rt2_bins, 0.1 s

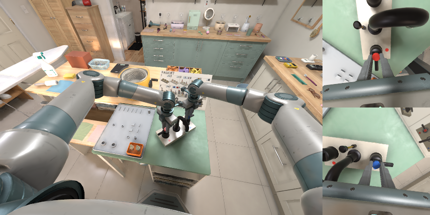R 661 -87 121, -1 -1 -100, 66 -75 0, 24. L 532 55 122, -1 1 -100, -66 -75 0, 24. Base. Head 10 48. Camera 133 14 776, 66 12 -75, 17 -98 0

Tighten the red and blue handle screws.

0 128 128 128 128 128 84 255 128 128 128 128 128 84 255 128 128 128 128 128
